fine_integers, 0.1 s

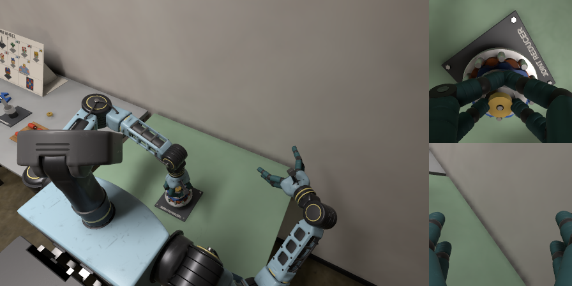R 517 -278 314, 66 72 -20, 72 -55 42, 112, tips 19 -66 131, 19 66 131, -19 66 131, -19 -66 131. L 360 36 95, 0 0 -100, -85 53 0, 0, tips 19 8 126, 19 -2 124, -19 -19 130, -19 18 130. Base. Camera -54 -334 997, 59 31 -75, 50 -87 3
51716,-27773,31403,-18185,-13469,-18143,11170,1857,-6590,13114,1857,6576,13119,-1857,6576,13119,-1857,-6577,13118,35987,3555,9478,-15149,27483,-34,0,1873,764,12559,1857,-211,12367,-1857,-1882,13022,-1857,1818,13017,0,0,0

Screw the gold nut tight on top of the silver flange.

51780,-27762,31372,-18189,-13484,-18145,11170,1857,-6583,13117,1857,6567,13123,-1857,6567,13123,-1857,-6567,13123,35567,4031,9535,-9947,29774,-22,0,1872,-705,11704,1857,1895,10857,-1857,2201,10279,-1857,-2170,10288,-17,-4,-1
